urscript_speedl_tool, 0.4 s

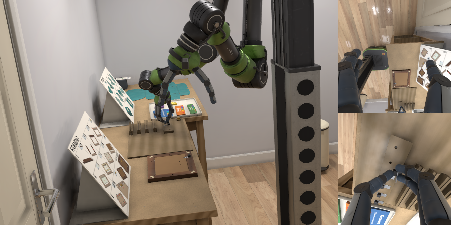R -88 644 2085, 2 100 1, -87 3 -49, 4, tips 0 -11 145, 12 10 146, -12 11 146. L 18 310 1176, -2 100 -2, -100 -2 8, 126, tips 0 75 145, 12 -74 147, -12 -74 147. Base. Camera 1502, -3 28 96, 99 11 0

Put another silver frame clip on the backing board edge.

speedl(in_tool([-0.001, 0.023, -0.002, 0.01, 0.01, 0.67]), a=5) # right
rq_move(255) # right
set_thumb([0.000, 0.000, 0.000]) # right
set_index([0.000, 0.000, 0.000]) # right
set_middle([0.000, 0.000, 0.000]) # right
speedl(in_tool([0.000, 0.000, 0.000, 0.00, 0.00, 0.00]), a=5) # left
rq_move(0) # left
set_thumb([0.000, 0.000, 0.000]) # left
set_index([0.000, 0.000, 0.000]) # left
set_middle([0.000, 0.000, 0.000]) # left
set_base([0.000, 0.000, 0.000])
